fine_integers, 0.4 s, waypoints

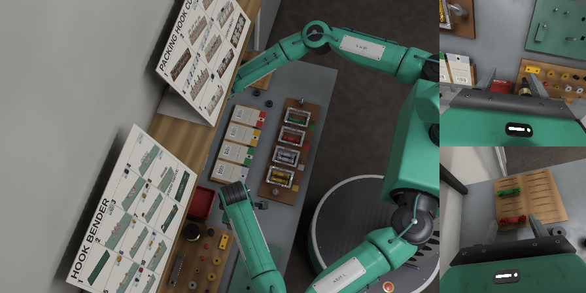R 737 -283 24, 0 -71 -71, -100 0 0, 70. L 561 281 119, 0 0 -100, -1 100 0, 74. Base. Camera 387 742 1755, 17 -38 -91, -95 -31 -4
73702,-28326,2366,17622,-17608,7300,7042,56118,28142,11861,184,-31415,66,7389,0,0,0

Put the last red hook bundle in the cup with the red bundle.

73691,-28339,1626,17624,-17598,7295,7042,56109,28169,11829,185,-31413,64,7389,-1,-7,1
